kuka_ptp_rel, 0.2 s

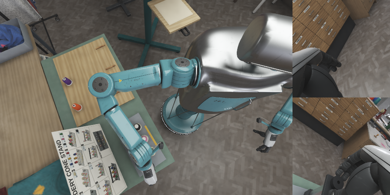R joints 117 83 -124 121 67 -45 33, 445 -354 188, -1 -1 -100, 97 25 -1, 30, tips 15 24 124, 21 69 126, 4 69 125. L joints -32 53 -8 128 7 -48 48, 294 325 -14, 0 0 -100, -100 0 0, 96, tips 15 12 123, 21 -106 124, 4 -106 125. Torso joints 356. Base. Camera 314 -357 928, -31 -3 -95, -2 100 -3

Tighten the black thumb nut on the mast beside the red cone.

R: PTP_REL {A1 -1.02, A2 -0.63, A3 1.22, A4 -6.57, A5 20.79, A6 2.74, A7 -31.93}
R: GRIP(30.7)
